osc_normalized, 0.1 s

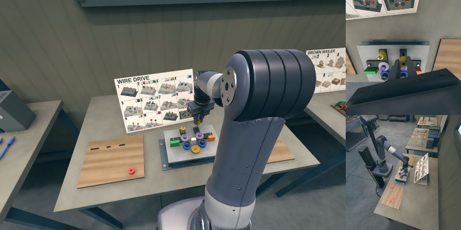R 462 -59 152, -1 0 -100, 29 -96 0, 19. Base. Head -10 46. Camera 20 140 677, 69 -12 -72, -17 -99 0

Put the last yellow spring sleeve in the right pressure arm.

[-0.002, 0.001, -0.020, 0.000, 0.000, 0.000, 0.99, 0.000, 0.000, 0.000, 0.000, 0.000]
